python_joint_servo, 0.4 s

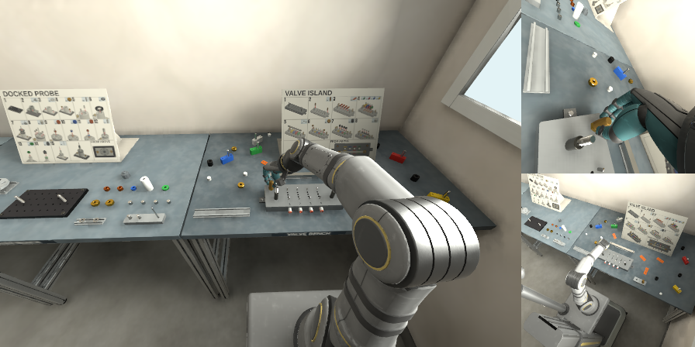R joints 25 6 31 111 28 37 -54, 481 104 58, -1 -1 -100, 77 64 -2, 10, tips 11 27 104, 18 50 106, 3 48 105. Torso joints 425. Base. Camera 21 156 552, 72 -2 -69, -3 -100 0
arm.servo_j([0.442, 0.107, 0.547, 1.936, 0.496, 0.641, -0.935])
arm.gripper.move(0.010)
arm.move_thumb(0.011, 0.027, 0.104)
arm.move_index(0.018, 0.050, 0.106)
arm.move_middle(0.003, 0.048, 0.105)
torso.move(0.425)
base.move(0.000, 0.000, 0.000)

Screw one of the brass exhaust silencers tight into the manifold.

arm.servo_j([0.253, 0.020, 0.543, 2.028, -0.376, 0.507, 0.559])
arm.gripper.move(0.000)
arm.move_thumb(0.015, 0.038, 0.101)
arm.move_index(0.017, 0.043, 0.103)
arm.move_middle(0.004, 0.046, 0.104)
